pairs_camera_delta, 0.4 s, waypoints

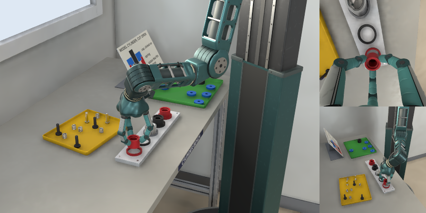R -83 98 1348, 0 89 45, 39 41 -82, 34, tips 0 -26 152, 22 13 152, -22 13 152. Base. Camera 1576, 1 -90 -45

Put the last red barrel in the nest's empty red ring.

position x=+0 y=+18 z=+9 grip=-15 thumb thumb_x=+0 thumb_y=+8 thumb_z=-3 index index_x=-11 index_y=-7 index_z=-4 middle middle_x=+10 middle_y=-6 middle_z=-4 | base forward=+0 left=+0 turn_left=+0.0
